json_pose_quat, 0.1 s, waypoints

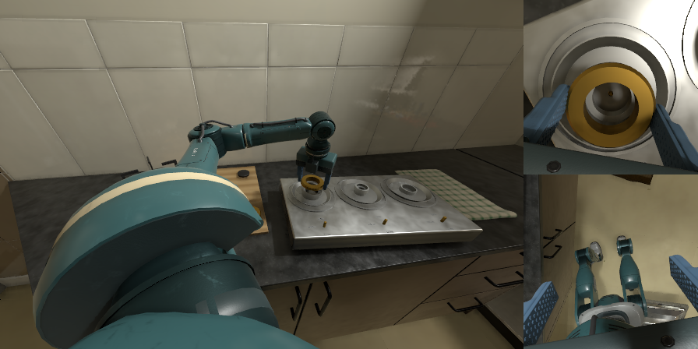R 403 -107 479, 0 0 -100, 0 -100 0, 110. L 466 410 133, 15 8 -99, 48 -88 1, 78. Base. Head 60 34. Camera 74 77 494, 41 72 -56, 87 -50 0
{"right": {"position": [0.403, -0.107, 0.479], "rotation": [0.000, -1.000, 0.001, 0.000], "gripper": 0.110}, "left": {"position": [0.466, 0.410, 0.133], "rotation": [0.019, -0.965, -0.247, -0.083], "gripper": 0.078}, "base": [0.000, 0.000, 0.000], "head": [1.051, 0.599]}

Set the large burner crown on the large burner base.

{"left": {"position": [0.466, 0.408, 0.129], "rotation": [0.023, -0.964, -0.253, -0.084], "gripper": 0.068}, "head": [1.045, 0.599]}
